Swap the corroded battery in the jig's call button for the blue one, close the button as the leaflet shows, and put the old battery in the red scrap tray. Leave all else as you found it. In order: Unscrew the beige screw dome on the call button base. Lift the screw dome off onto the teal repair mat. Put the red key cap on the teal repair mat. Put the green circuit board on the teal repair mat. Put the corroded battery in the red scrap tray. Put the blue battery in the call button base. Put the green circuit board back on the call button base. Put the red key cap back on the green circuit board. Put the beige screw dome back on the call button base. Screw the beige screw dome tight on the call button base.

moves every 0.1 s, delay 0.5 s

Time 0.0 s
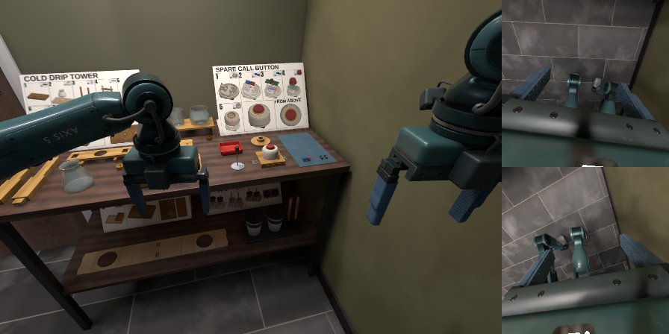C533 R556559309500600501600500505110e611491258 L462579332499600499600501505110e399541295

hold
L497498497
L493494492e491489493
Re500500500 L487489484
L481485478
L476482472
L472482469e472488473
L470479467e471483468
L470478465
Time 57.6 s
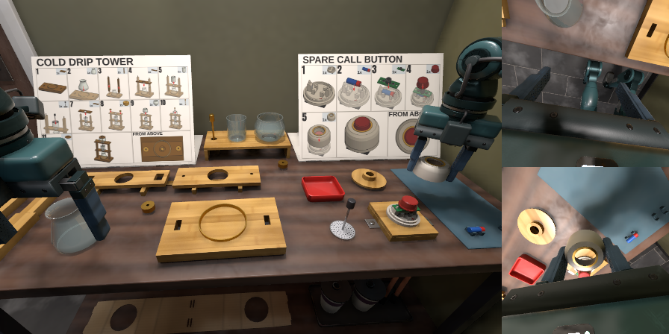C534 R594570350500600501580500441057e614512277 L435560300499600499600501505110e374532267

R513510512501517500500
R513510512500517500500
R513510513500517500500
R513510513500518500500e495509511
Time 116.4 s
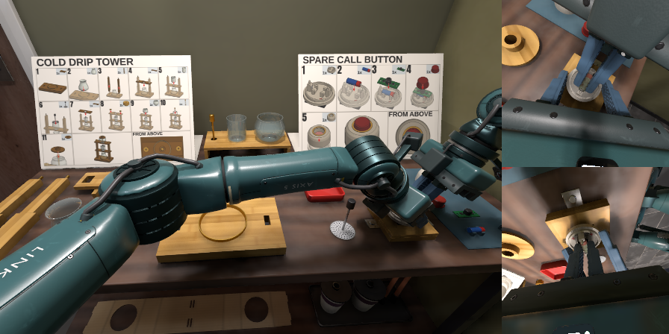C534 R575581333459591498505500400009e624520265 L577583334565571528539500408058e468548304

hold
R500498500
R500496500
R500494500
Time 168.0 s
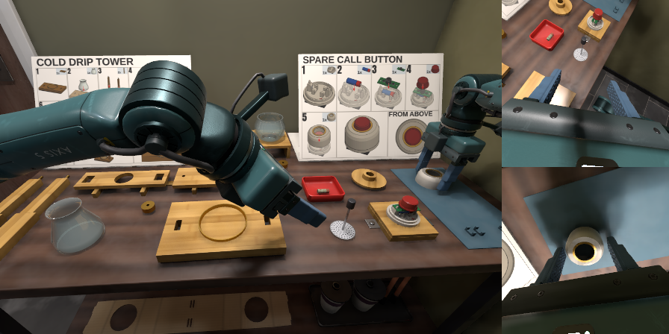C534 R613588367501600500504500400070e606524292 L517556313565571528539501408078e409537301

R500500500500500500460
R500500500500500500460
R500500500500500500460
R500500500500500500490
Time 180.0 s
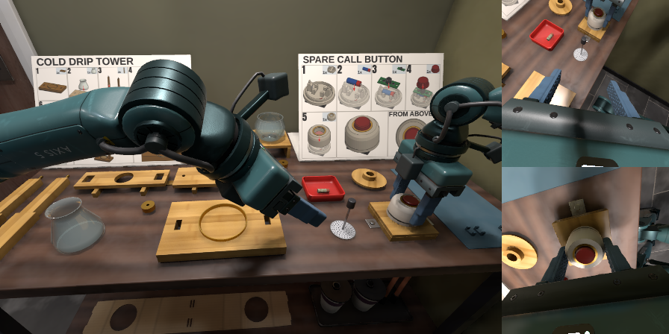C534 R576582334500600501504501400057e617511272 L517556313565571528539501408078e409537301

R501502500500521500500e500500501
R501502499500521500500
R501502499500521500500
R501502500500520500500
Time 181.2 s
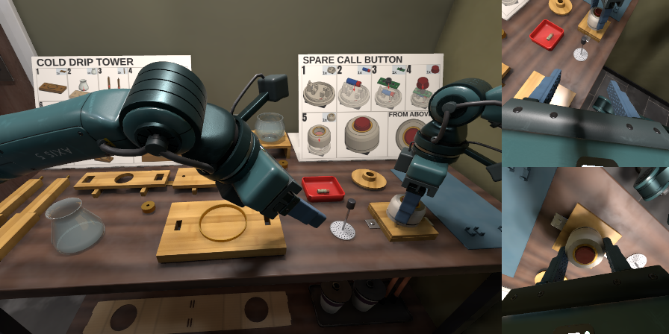C534 R576582333500600500431500428057e615507272 L517556313565571528539501408078e409537301

R501502499500521500500
R501503499500521499500
R501503500500521500500
R502503499500520500500
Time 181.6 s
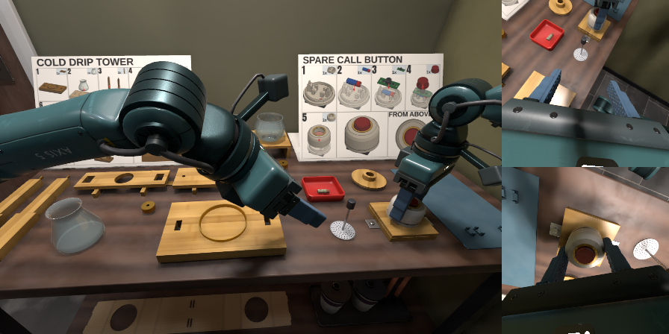C534 R576582333501600499413500451057e614506273 L517556313565571528539501408078e409537301

R502503499500520500500
R501503499500520500500
R501503500499521500500
R501503500499521500500
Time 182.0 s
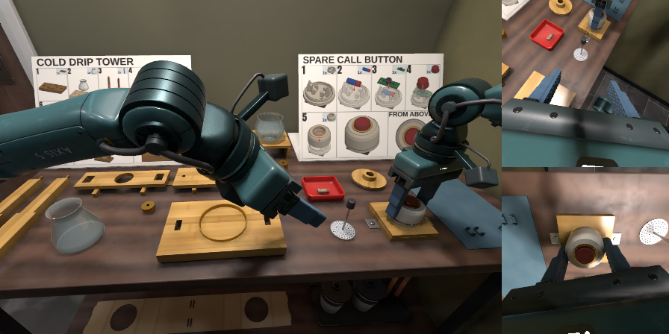C534 R576582333501600500402501478057e613504272 L517556313565571528539501408078e409537301

R501503499500521500500
R501502499500520500500e499498499
R501502499500520500500
R501503499500521500500
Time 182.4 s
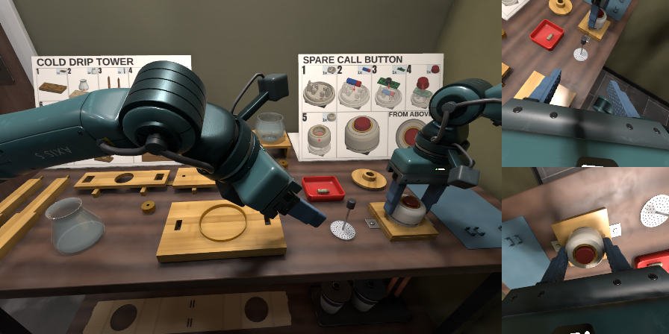C534 R576582333500600500400500507057e611502272 L517556313565571528539501408078e409537301

R501503499500521499500
R501503500500520499500
R501503500500520500500
R501503500500521500500e499499500
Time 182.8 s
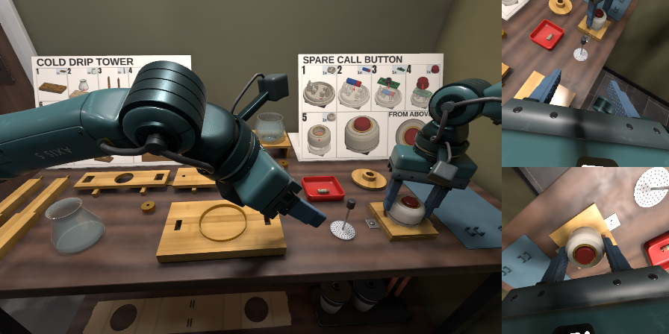C534 R576582333500600499407500535057e610501272 L517556313565571528539501408078e409537301

R501503500500521500500e503504501
R501503500500520500500e504505501
R501503500500520500500
R501503500500521499500
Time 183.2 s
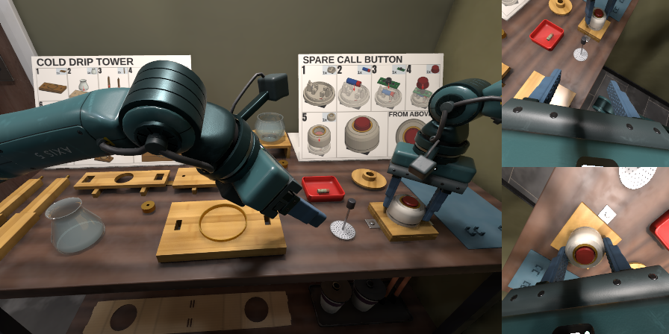C534 R576582333500600499421500561057e608499272 L517556313565571528539501408078e409537301

R501503500500521499500
R501503500500520500500e501502500
R501503500500520500500e505507500
R501503500500521499500
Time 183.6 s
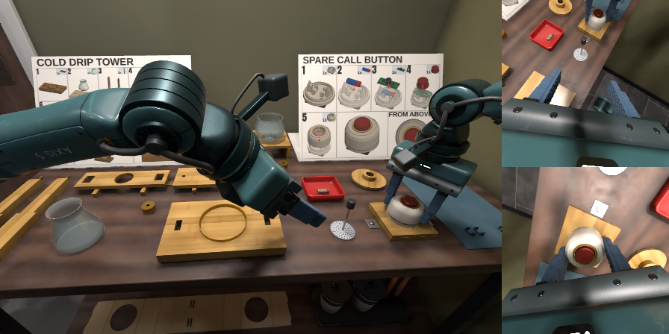C534 R576582333499600499442500581057e609499272 L517556313565571528539501408078e409537301

R501503500500521499500
R501503500500521499500e498498500
R501503500500520499500e504504500
R501503500500520500500
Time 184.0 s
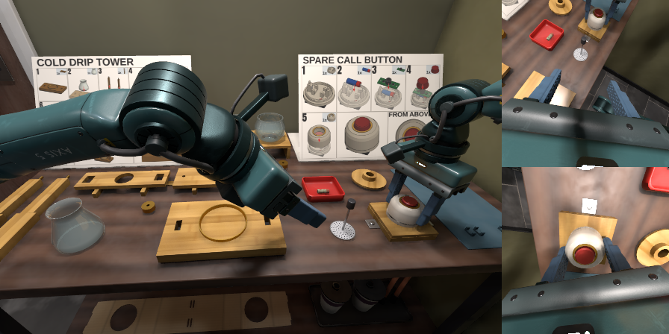C534 R576583333499600499468500595057e609500272 L517556313565571528539501408078e409537301

R501503500500520500500
R501503500500521499500e497497501
R501503500500521499500
R501503500500520499500
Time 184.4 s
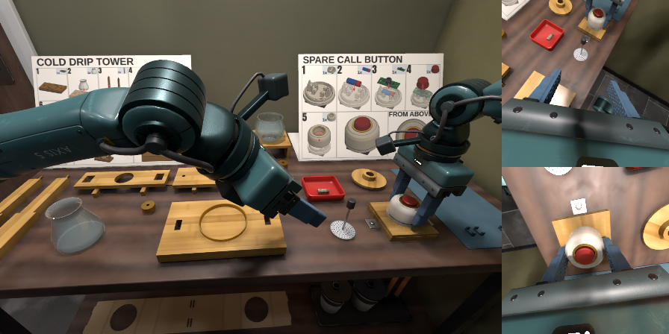C534 R576582333499600499497501600057e609499272 L517556313565571528539501408078e409537301

R501503500500516499500
R501503501500512499500
R501503501500507499500
hold
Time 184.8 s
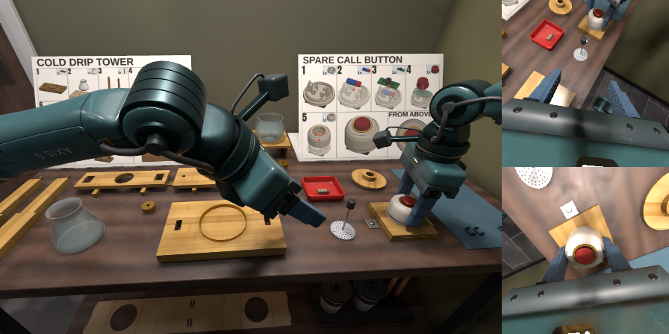C534 R576582334499600500526501597057e609498272 L517556313565571528539501408078e409537301

hold
R501502501
R500501501500500500515
hold
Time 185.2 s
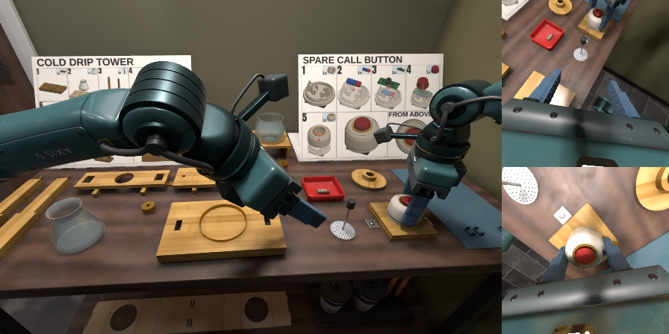C534 R576583334499600500545501589057e607497272 L517556313565571528539501408078e409537301

hold
hold
R500499500500499499500
R500499500500490499500
R500500500500478500500
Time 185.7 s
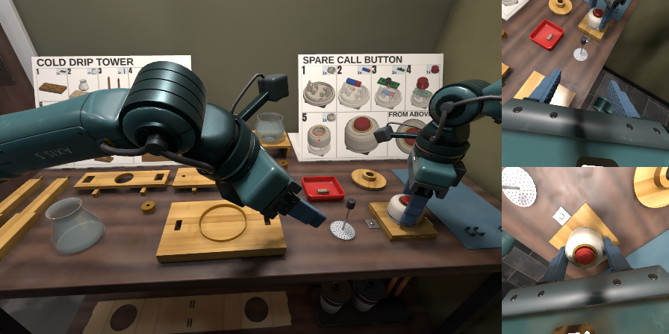C534 R576583334498600500546501589065e607497272 L517556313565571528539501408078e409537301

R500501500500465500500
R500500500500455500500e511513499
R500500499500450500500
R500501499500449500500
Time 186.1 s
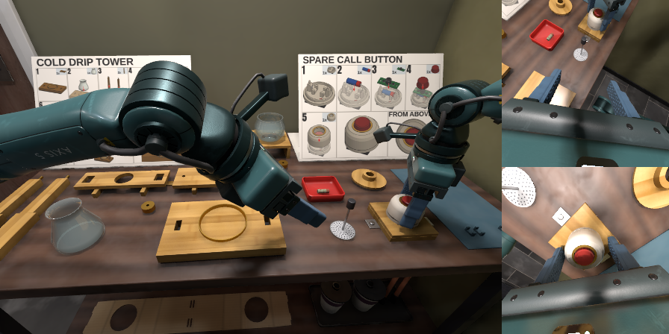C534 R576583334499600500544500590072e607497272 L517556313565571528539501408078e409537301

R500500500500449500500
R500500500500449500500
R500500500500449500500e508512500
R500500500500449500500
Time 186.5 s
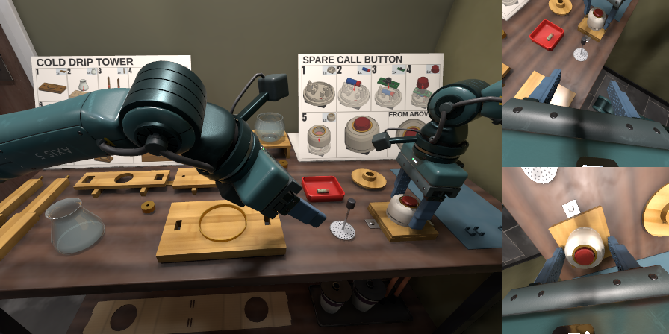C534 R576583333499600500491500600072e611502272 L517556313565571528539501408078e409537301

R500500500500450500500
R500500500500449500500
R500500500500449500500
R500500500500449500500e505510500
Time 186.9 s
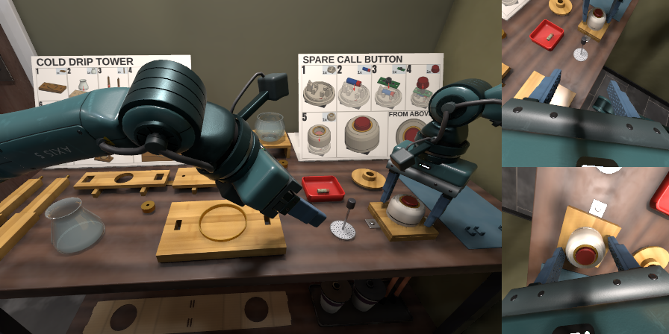C534 R576582333500600499426500567072e614506272 L517556313565571528539501408078e409537301

R500500500500449500500
R500500500500449500500
R500500500500450500500
R500501500500449500500
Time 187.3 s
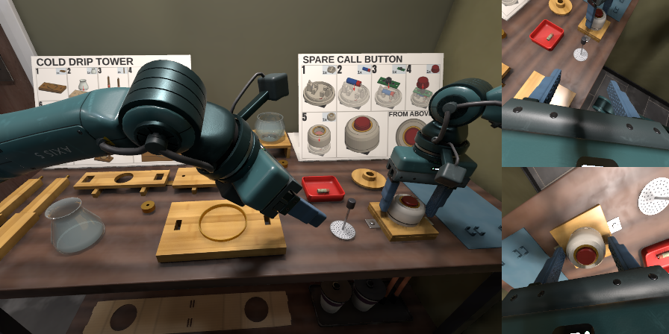C534 R576582333501600499400501499072e616509272 L517556313565571528539501408078e409537301

R500500500500450500500e504508501
R500500500500450500500
R500500500500449500500
R500500500500448500500
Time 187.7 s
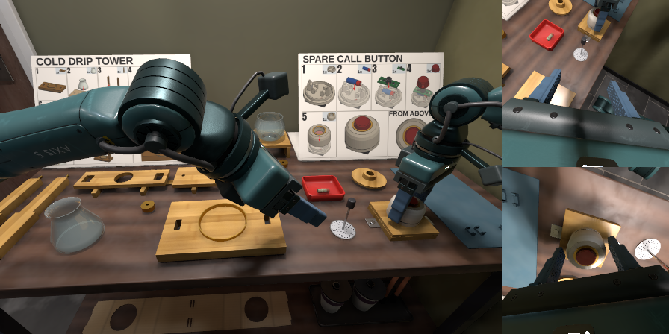C534 R577582333501600500427501432072e617512272 L517555313565571528539501408078e409537301

R500500500500449500500e502507501
R500501500499449500500
R500501500500450500500
R500500500500450500500
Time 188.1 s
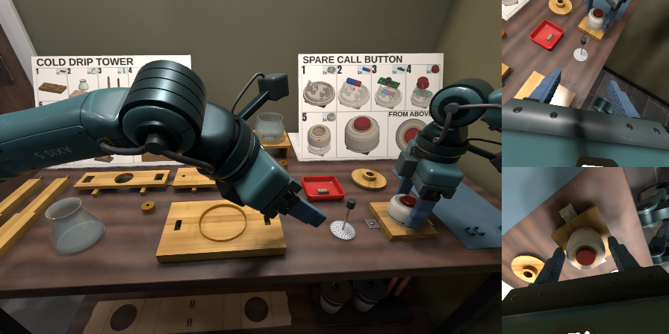C534 R577583333501600501492501400072e618515272 L517556313565571528539501408078e409537301

R500500500500449500500e502506501
R500500500500449500500e500500500
R500500500500449500500
R500499500500450500500
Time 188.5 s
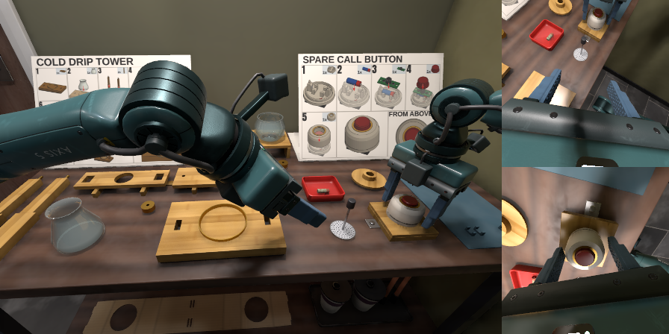C534 R577583334500600500562500422072e619517273 L517556313565571528539501408078e409537301

R500500500500459500500
R500500500500471500500
R500500500500484500500
hold
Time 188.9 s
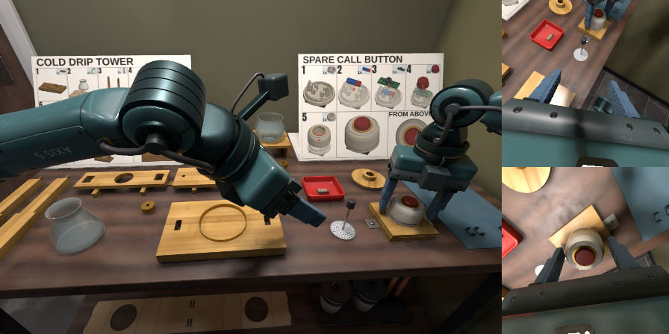C534 R576583334500600501599501484072e619517273 L517556313565571528539501408078e409537301

hold
R500500500500500500500
hold
R500500500500500500496
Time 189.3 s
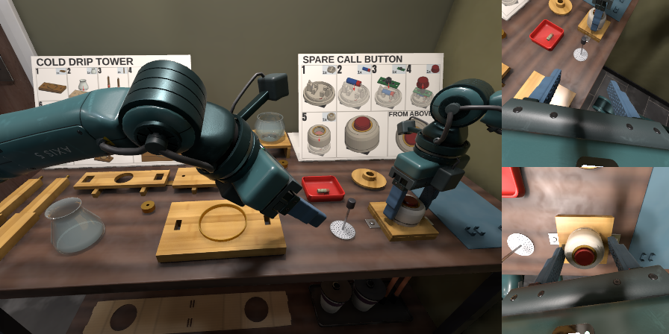C534 R576582334499600501593501537072e620518273 L517556313565571528539501408078e409537301

R499500500
R499500500500500500493
R499500500500500500493
R500500500500500500493
R500500500500500500493
R500500500500500500493
